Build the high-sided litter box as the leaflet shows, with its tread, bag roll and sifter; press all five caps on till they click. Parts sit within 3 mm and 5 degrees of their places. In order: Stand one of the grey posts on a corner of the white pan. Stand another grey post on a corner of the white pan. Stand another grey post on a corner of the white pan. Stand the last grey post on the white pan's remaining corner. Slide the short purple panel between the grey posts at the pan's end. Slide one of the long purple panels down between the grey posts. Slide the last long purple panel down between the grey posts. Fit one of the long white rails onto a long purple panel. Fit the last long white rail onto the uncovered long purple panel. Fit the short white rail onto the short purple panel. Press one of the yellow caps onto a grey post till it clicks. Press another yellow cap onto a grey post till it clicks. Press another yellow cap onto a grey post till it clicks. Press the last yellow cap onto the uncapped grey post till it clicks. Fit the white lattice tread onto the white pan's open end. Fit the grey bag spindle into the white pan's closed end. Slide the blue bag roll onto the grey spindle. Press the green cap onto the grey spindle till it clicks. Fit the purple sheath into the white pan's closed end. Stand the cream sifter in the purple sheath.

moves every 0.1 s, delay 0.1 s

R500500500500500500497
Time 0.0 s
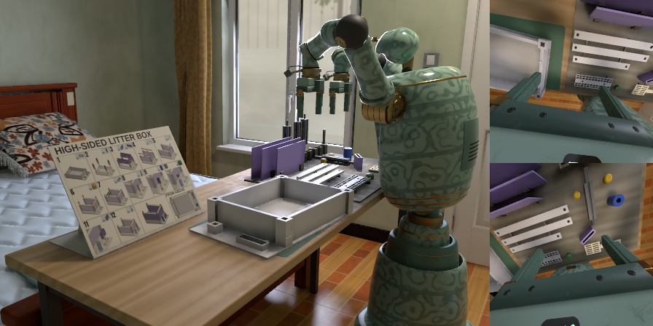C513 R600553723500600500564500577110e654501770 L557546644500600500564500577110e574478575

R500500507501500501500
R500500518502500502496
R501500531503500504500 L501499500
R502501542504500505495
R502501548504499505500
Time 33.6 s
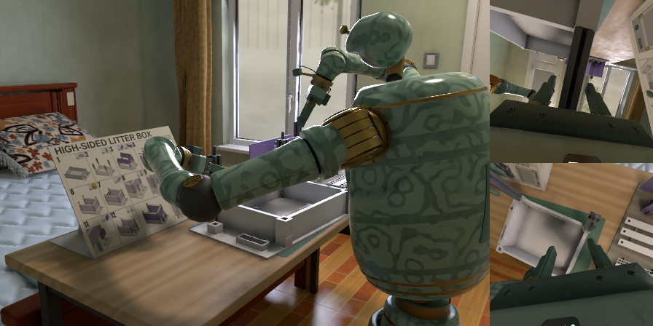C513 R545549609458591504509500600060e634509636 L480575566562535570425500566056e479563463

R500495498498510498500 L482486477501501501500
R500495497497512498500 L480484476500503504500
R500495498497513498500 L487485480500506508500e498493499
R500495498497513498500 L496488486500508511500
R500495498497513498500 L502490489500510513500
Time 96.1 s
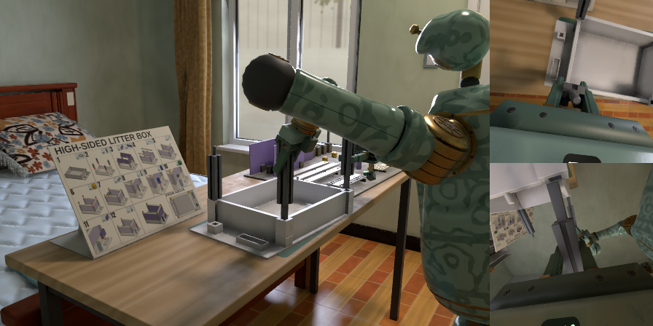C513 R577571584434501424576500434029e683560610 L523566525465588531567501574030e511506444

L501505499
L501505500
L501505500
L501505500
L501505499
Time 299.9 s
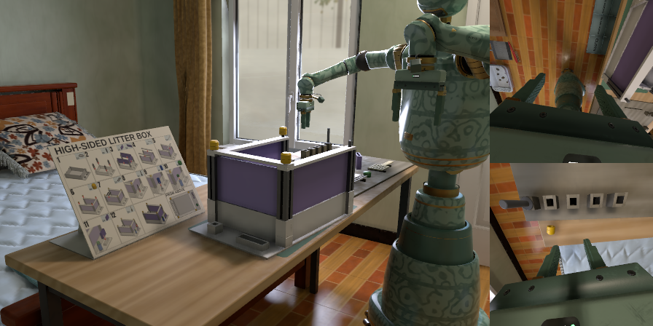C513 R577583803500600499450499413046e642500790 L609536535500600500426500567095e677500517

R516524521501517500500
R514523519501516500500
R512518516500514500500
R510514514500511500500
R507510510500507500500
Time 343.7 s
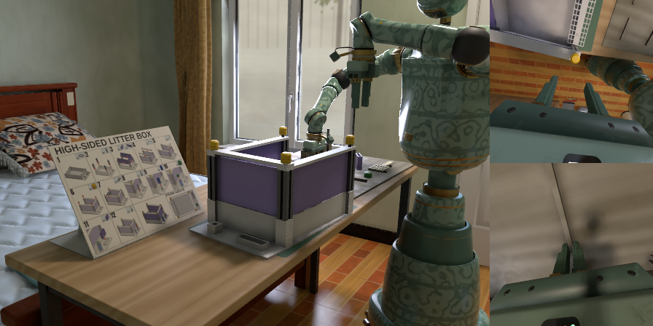C513 R574614715499600500438500421008e609520765 L585531580500600500565500576051e636489531

R499499492
R499499492499498500500
R499499491
R499499491
R498500491500498501500
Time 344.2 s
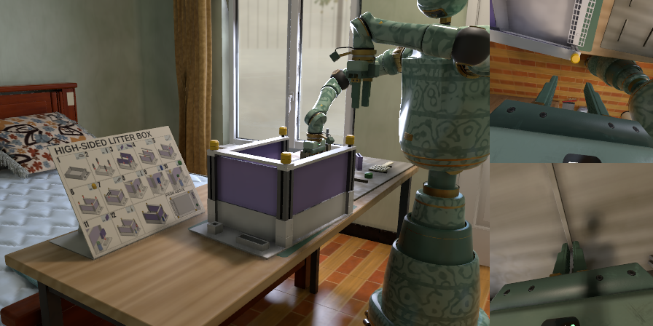C513 R574614712500600500439500421008e608521763 L585531580500600500565501576051e636489531

R498500493
R499499493499498501500e495498495
R499499492
R499499492500498500500
R499499492500498500500
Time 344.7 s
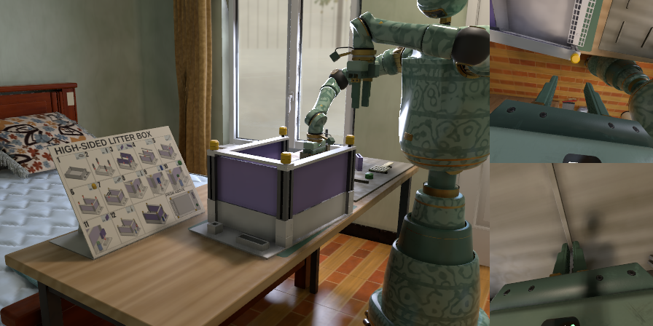C513 R573614709499600500440500420008e606521761 L585531580500600500565500576051e636489531

R499499493499498500500
R499499494
hold
hold
hold
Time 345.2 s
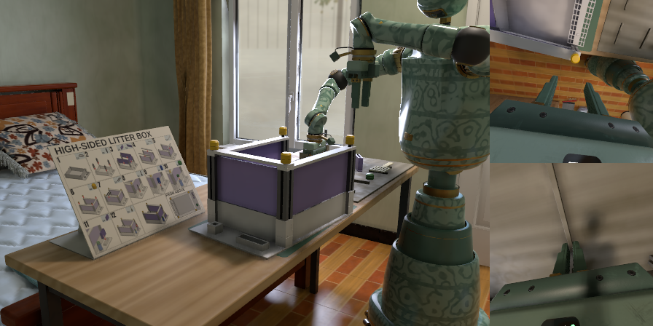C513 R573614707500600500441500419008e605521759 L585531580500600500565500576051e636489531

R500500500500500500500
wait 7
R500500500500500500522
hold
hold
hold
hold
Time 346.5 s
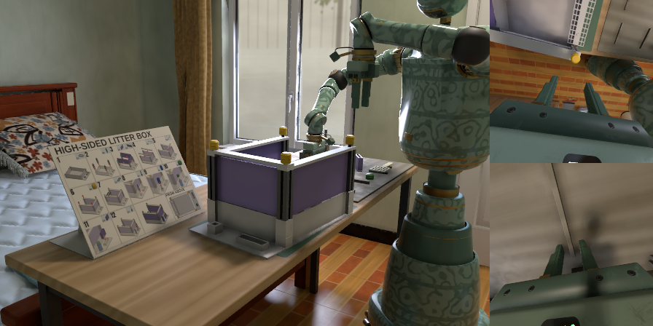C513 R573614707500600500441500419030e605521759 L585531580500600500565500576051e636489531

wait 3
R500488500500498500504
R500476500
R501470503500497500500
R503470508500494498500
R505475515500490496500
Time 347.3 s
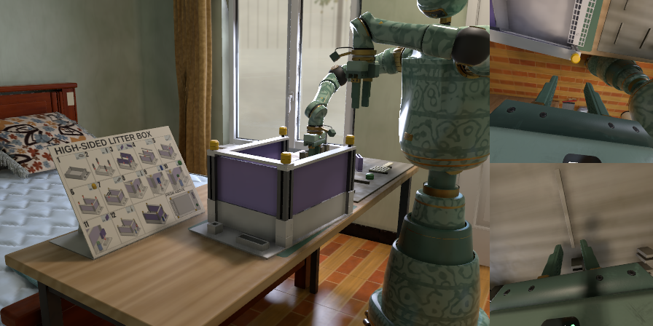C513 R573604708500600500445500417034e605516762 L585532580500600500565500576051e636489531

R507480522501487495500
R508484526501486494500
R508486527501485493500
R507485526501484494500
R506485526501484494500
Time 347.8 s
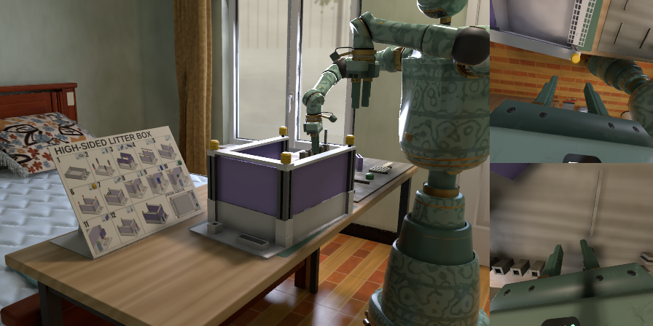C513 R576595719509600502466505406034e610508770 L585532580500600500565500576051e636489531

R507484527502485494500
R509484527502485494504
R509484527501484493500
R508485528501484493500
R507485528502484494497
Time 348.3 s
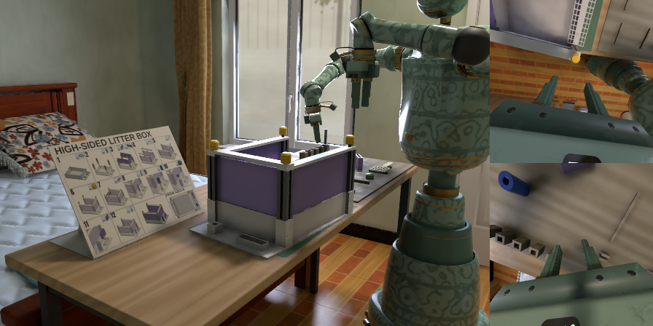C513 R581585735519598508499509400038e616501776 L585531580500600500565500576051e636489531

R507485527502485494500
R507486528501485494500
R507489530501484494500
R509492533502484494503
R511494536502484494500
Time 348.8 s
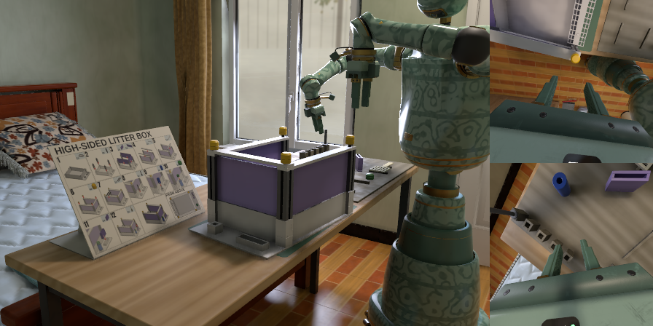C513 R585578751526595517530509405039e623497781 L585532580500600500565500576051e636489531

R511498538502484494495
R511500540502484494500
R512501540502485494500
R513502540501485494500
R512500540501484494500
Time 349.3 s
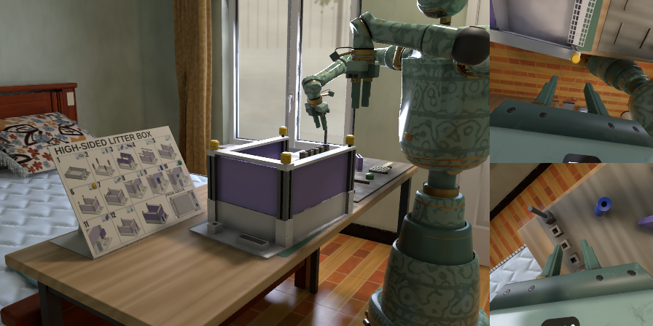C513 R592578773530591528557506418036e633497786 L585532580500600500565500576051e636489531

R511499538502484494500
R509499535502486495500
R507499532502487495500
R505500525501490496500
R504501517501493497500
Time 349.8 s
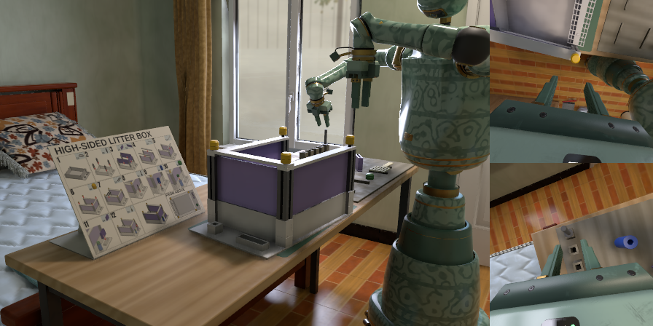C513 R597577792530588538578500437036e643498790 L585531580500600500565500576051e636489531

R502501508501496499500
R501500503
hold
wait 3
R500500499
hold
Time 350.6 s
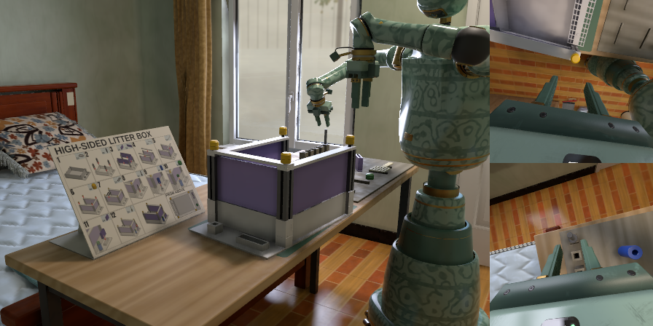C513 R597578795530587540580499441036e645499790 L585531580500600500565500576051e636489531

hold
R500500500
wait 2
R502504501
R503510503500500500503
R505516506
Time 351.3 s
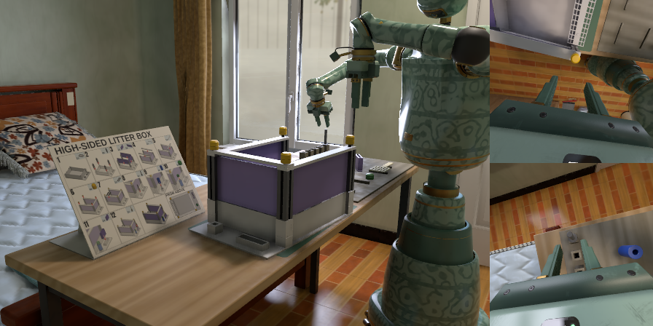C513 R597578795530587540580499441036e644499790 L585531580500600500565500576051e636489531

R506519508500500500495
R506519509
R506519510500500500494
R506517508500500500504
R505515506500500501490
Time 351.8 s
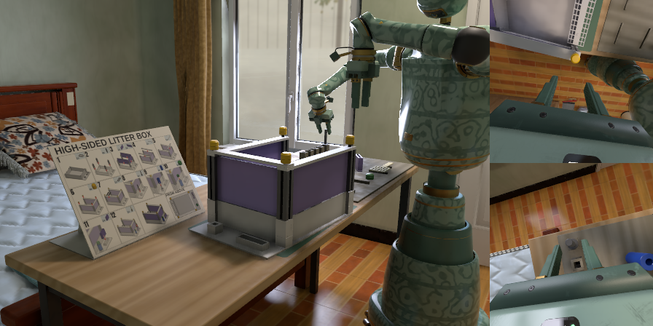C513 R600589800531586540580499441039e642500790 L585531580500600500565500576051e636489531

R504512504
R504508503500500500503
R502504502
hold
hold
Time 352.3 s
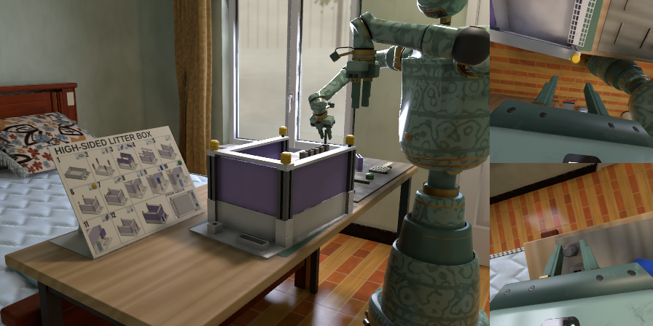C513 R603595802531586540580499440032e641501789 L585531580500600500565500576051e636489531

hold
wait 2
R500499500500500501490
R500499501
R500499501500500500500
hold
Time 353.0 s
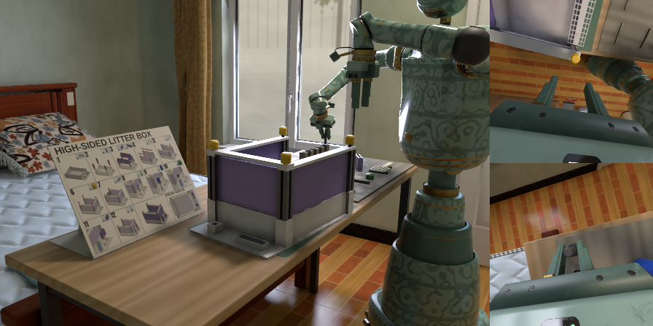C513 R602595802530587540580500440022e641501790 L585531580500600500565500576051e636489531

R500500500
R500500500500500500478
hold
hold
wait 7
R501498500
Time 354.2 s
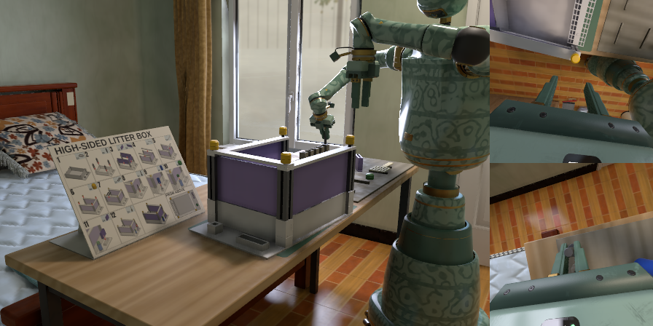C513 R602595802530587540580499440012e641501789 L585531580500600500565500576051e636489531

R501495500
R501494500
R501494500
R500494500
R499494500
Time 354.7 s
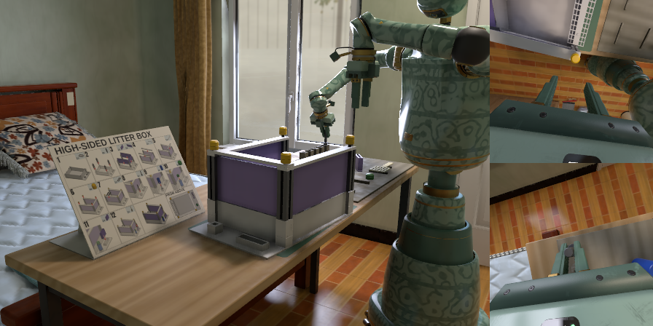C513 R602592802530587540580500441012e643501790 L585531580500600500565500576051e636489531

R500494500
R500494500
R500494500
R500494500
R500494500
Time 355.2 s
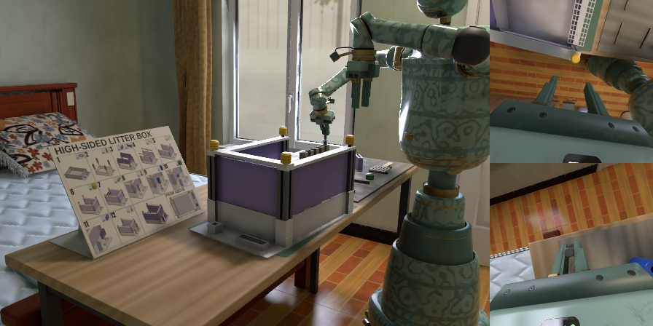C513 R602589802530587540580500440012e645500790 L585531580500600500565500576051e636489531

R500494500
R500494499
R500494499
R500494500
R500494500
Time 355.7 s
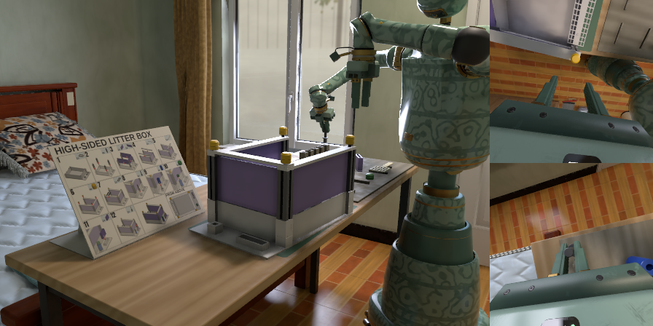C513 R602586802530587540580500441012e646500791 L585531580500600500565500576051e636489531

R500494500
R500494500
R501494500
R501494500
R500494501
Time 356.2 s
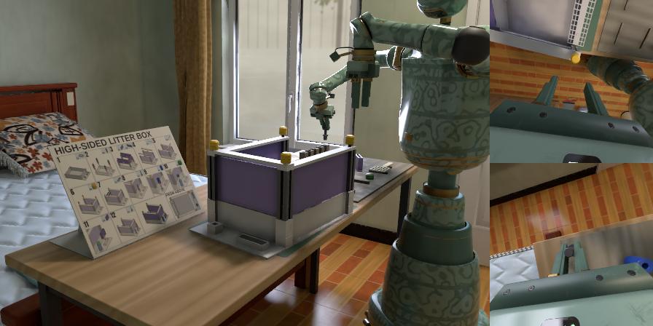C513 R602583802530587540580500440012e648500791 L585531580500600500565500576051e636489531

R500494501
R500495501
R500495500
R500494500
R501494500
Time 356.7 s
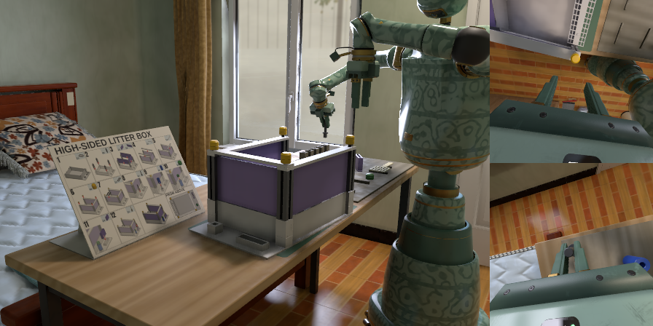C513 R602580802530587540580500440012e649500792 L585531580500600500565500576051e636489531

R501495500
R500495500
R500495500
hold
hold
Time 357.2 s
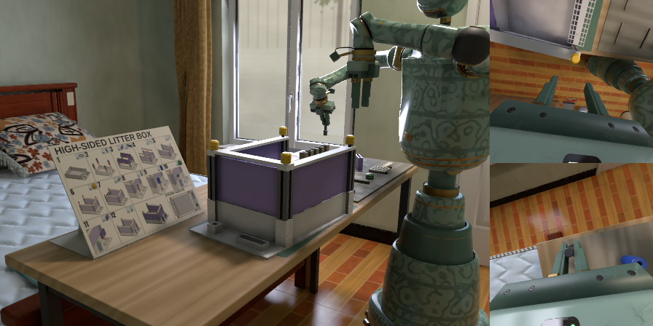C513 R602578802530587540580499440012e651500792 L585531580500600500565500576051e636489531

hold
R495495492500499500500
R489490482500497500500
R483485473500496500500
R479482468500496500500
R476480467500496499500
